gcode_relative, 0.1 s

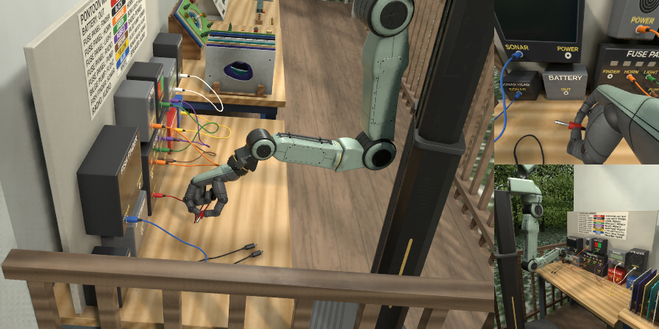R 452 248 87, 0 51 -86, 99 -11 -6, 1, tips 22 40 129, 25 66 130, 8 54 76, -14 52 68. Base. Camera 80 1264 964, 20 -82 -54, -96 -28 6

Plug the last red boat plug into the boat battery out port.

G91 G1 X1.8 Y2.6 Z-5.1 A-0.2 B1.0 C-4.7 S0.0
